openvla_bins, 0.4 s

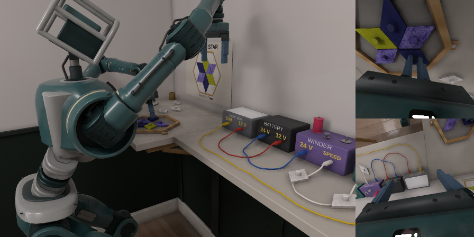R 130 -215 947, 3 96 29, -49 -24 84, 110. L -117 -17 1222, 20 93 32, -22 -28 93, 12. Base. Camera 373, -3 -96 -29

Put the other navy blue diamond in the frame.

128 128 128 128 128 128 255 128 131 130 128 128 128 20 128 128 128
